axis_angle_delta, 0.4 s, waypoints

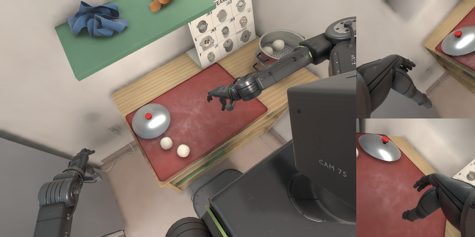R 420 -142 135, -2 8 -100, 98 20 0, 61, tips 13 2 105, 20 76 105, 5 76 106, -8 34 55, -18 33 50. L 449 405 208, 9 -1 -100, -99 14 -9, 81, tips 13 10 103, 18 -89 104, 3 -90 105, -11 -90 102, -24 -88 86. Base. Camera 133 146 793, 44 -15 -89, -53 -84 -13

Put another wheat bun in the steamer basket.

right position: -3.9 15.7 -3.9; rotation: -0.24 -0.08 0.97 12.6; gripper: 6.1; thumb: 0.0 0.0 0.0; index: 0.0 0.0 0.0; middle: 0.0 -0.1 0.0; ring: 0.0 -0.1 -0.1; little: 0.0 0.0 -0.1
left position: 0.0 0.1 0.0; rotation: -0.68 -0.73 -0.11 0.1
base: 0.0 0.0 0.0
